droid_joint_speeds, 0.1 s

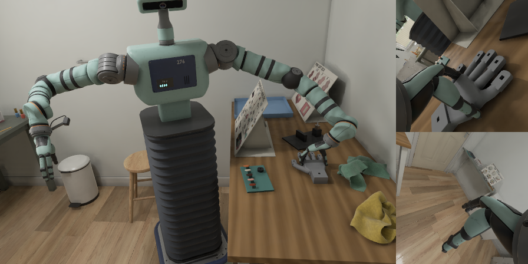R joints -45 69 36 126 84 -60 30, 286 -477 222, 0 0 -100, 100 0 0, 81, tips 13 -10 103, 18 89 104, 3 90 105. L joints 38 65 -67 45 -89 103 0, 332 510 27, 0 0 -100, 51 86 0, 81, tips 13 9 103, 18 -89 104, 4 -85 105. Torso joints 328. Base. Camera 1165 -184 676, -88 21 -42, 27 96 -8

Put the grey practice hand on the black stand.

[0.00, 0.00, 0.00, 0.00, 0.00, 0.00, 0.00, 0.00, 0.000, 0.000, 0.000, 0.000, 0.000, 0.000, 0.000, 0.000, 0.000, 0.01, 0.28, 0.05, 0.42, 0.03, 0.01, 0.20, 0.16, 0.000, -0.033, 0.005, 0.000, 0.021, 0.005, 0.000, 0.021, 0.000, 0.000, 0.000, 0.000, 0.00]
